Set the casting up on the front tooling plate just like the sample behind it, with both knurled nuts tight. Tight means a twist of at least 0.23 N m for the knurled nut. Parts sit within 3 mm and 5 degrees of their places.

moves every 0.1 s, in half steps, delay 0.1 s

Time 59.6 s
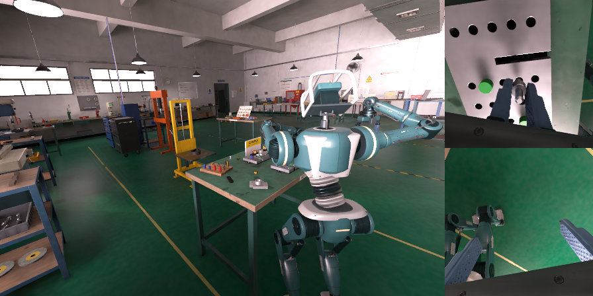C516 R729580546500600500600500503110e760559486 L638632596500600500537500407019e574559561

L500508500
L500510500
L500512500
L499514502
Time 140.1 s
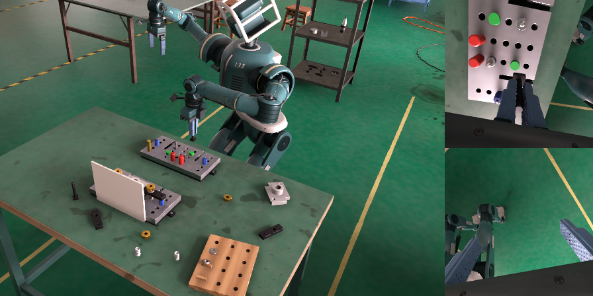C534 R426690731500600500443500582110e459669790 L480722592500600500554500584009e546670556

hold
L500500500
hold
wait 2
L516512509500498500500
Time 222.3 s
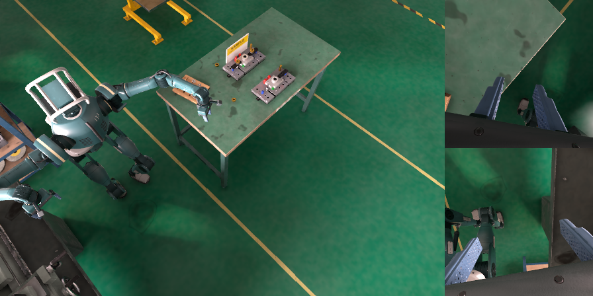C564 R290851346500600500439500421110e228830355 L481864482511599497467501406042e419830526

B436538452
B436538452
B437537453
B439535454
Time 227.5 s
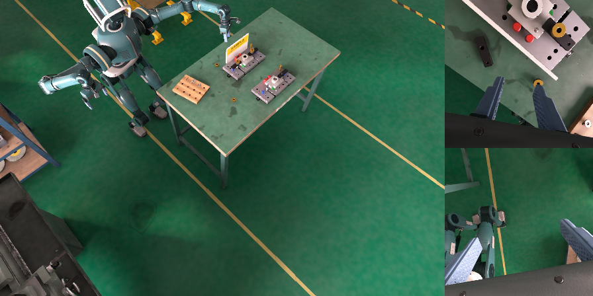C564 R324851500500600500441500419110e257830512 L511864641511599497469501405042e447830684

hold
L505504509498494499500
L511510522500486497500
L515520538499478494500
L520530548498472493500
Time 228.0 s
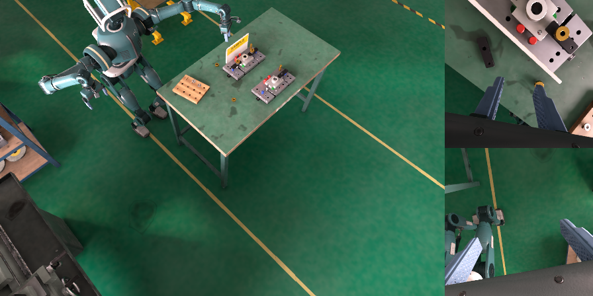C564 R324851500500600500441500419110e258830512 L513865643512599497474501404042e447831686

L522546555498468493500
L522562555499466492500
L522576555501466493500
L521582554501466493500
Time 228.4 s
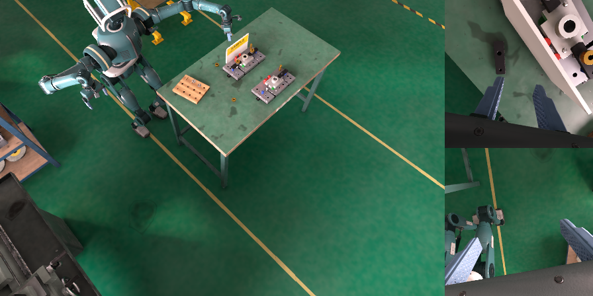C564 R324851500500600500441500419110e258830512 L517875653517598500496501400042e445835693

L515586544501472493500
L512588533501480493500
L508582522500488497500
L505570509
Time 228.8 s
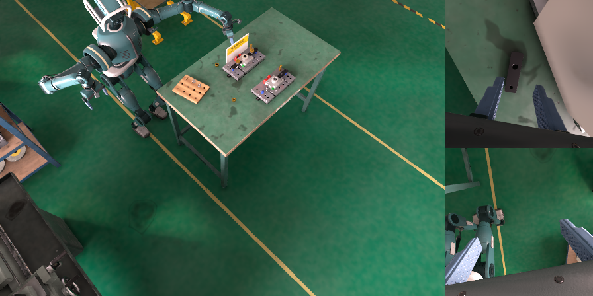C564 R324851500500600500441500419110e258830512 L520893663522598504516501401042e443842698

L502558501500498500500
L500546500
L500526500
L500510500
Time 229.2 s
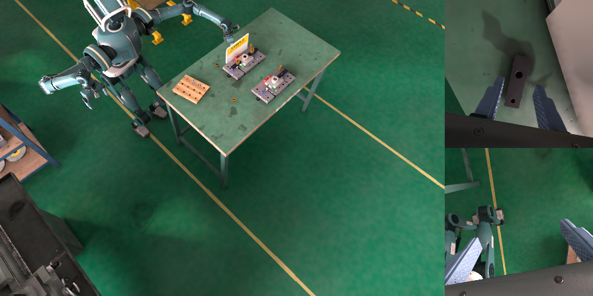C564 R324851500500600500441500419110e258830512 L521906664522598505519501402042e444846697

hold
hold
hold
L500516500
L499530502
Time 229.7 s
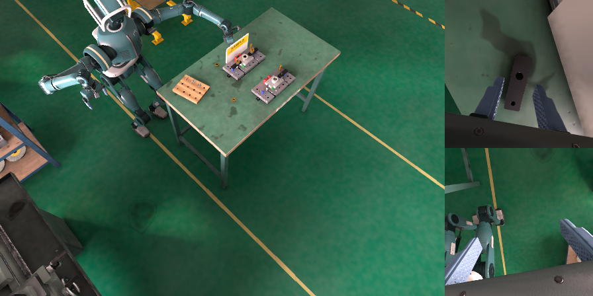C564 R324851500500600500441500419110e258830512 L521907664522597505519501402042e444846697

L497536500
L498528499
L498516499
hold
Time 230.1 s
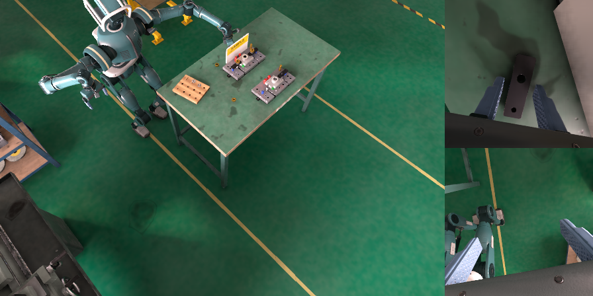C564 R324851500500600500441500419110e258830512 L521913664522597505519501402042e444848697

hold
L500500500501500498460
L500500500501500498460
L500500500500500500460
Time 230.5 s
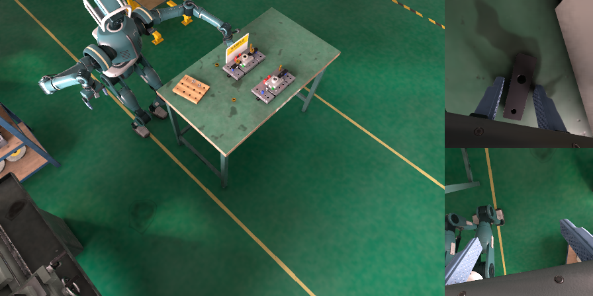C564 R324851500500600500441500419110e258830512 L521914664522597505519501402041e444848697

hold
hold
hold
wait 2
L501482498
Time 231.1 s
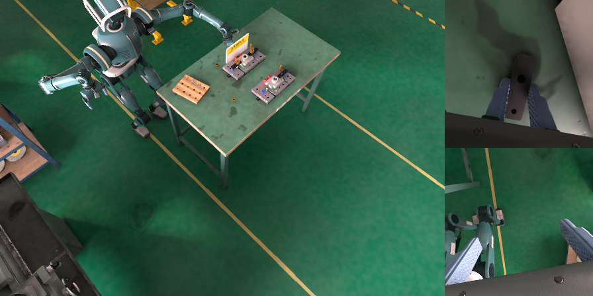C564 R324851500500600500441500419110e258830512 L521914664522597505519501402026e444848697

L501460498
L499432502
L496412505e493470512
L497402503e496466505
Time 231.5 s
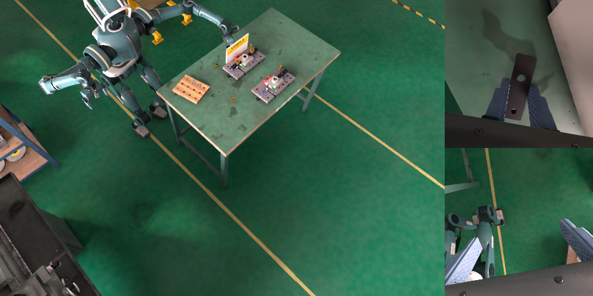C564 R324851500500600500441500419110e258830512 L521904664522597505519501402026e443846698

L498400499e497468500
L501400498500500500500e499472494
L501398498e501468490
L500400500
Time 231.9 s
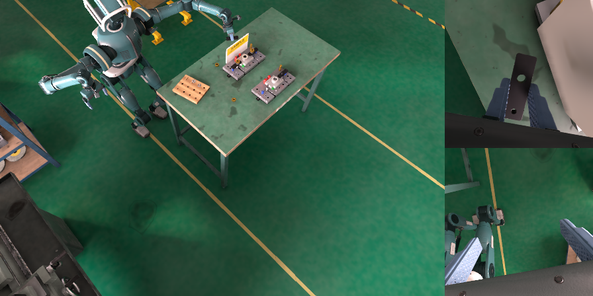C564 R324851500500600500441500419110e258830512 L521883664522597505519500402026e443839698

L498408499
L501424498
L500446500
L502472501
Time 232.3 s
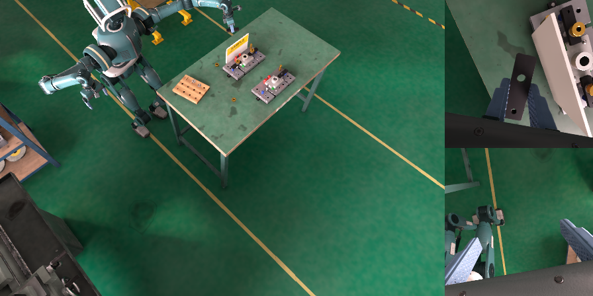C564 R324851500500600500441500419110e258830512 L520865664522597505519501402026e444833695

hold
hold
hold
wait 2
B496498497
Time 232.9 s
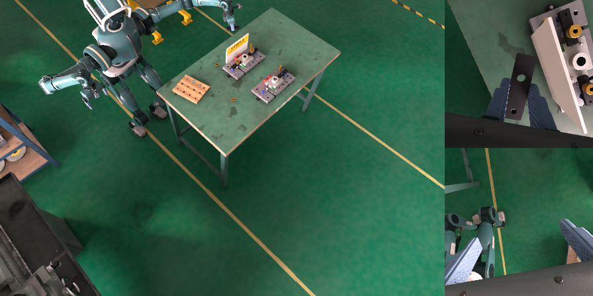C564 R324851500500600500441500419110e258830512 L521863664522597505519501402026e444832694

B487491489
B474483478
B463476469
B455473463
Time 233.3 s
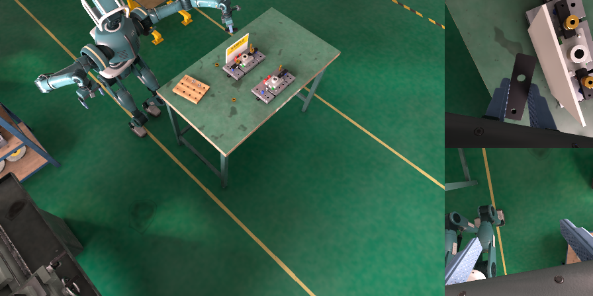C564 R315851500500600500439500421110e248830515 L516864659522598504516501401026e440832691

L497496500 B455472463
B460475467
B471481475
B483489485
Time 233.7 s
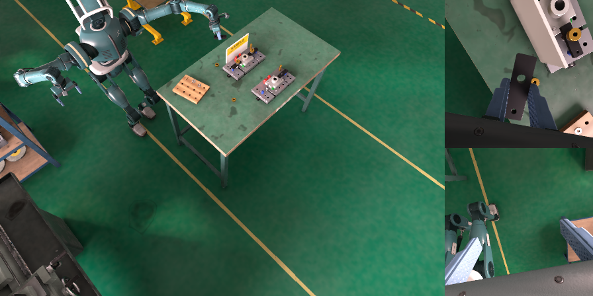C564 R279851505500600500431500428110e216830526 L496863641523597502506501400026e425832681

B497496494
B508495494
B516489488
B523481479
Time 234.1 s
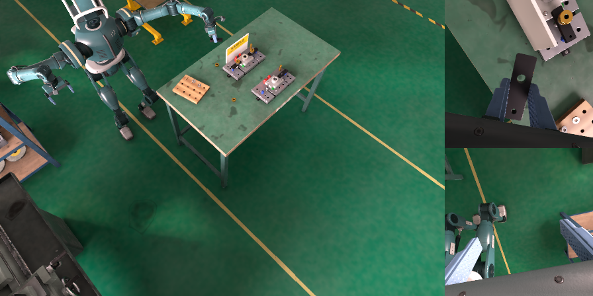C564 R271850505500600499429500430110e208830528 L493864635523597501502500400026e422832676

B529474473
B533469468
B537465464
B540463462
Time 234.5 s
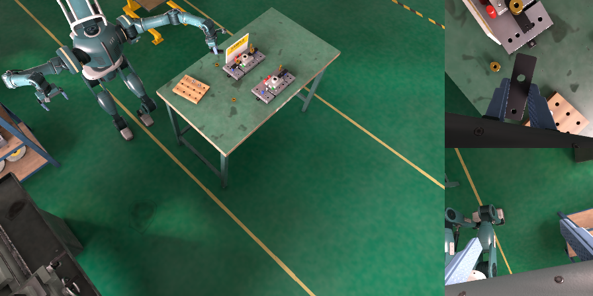C564 R263851492500600500424500436110e202830520 L493864605523597499495500400026e426832652

B541463461
B539464462
B537466464
B534470468
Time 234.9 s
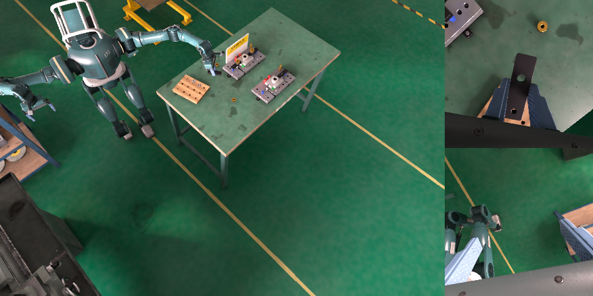C564 R249851474500600500417500445110e190830509 L490864559522597497484501401026e428832614

B530474472
B523479477
B516486484
B508493492
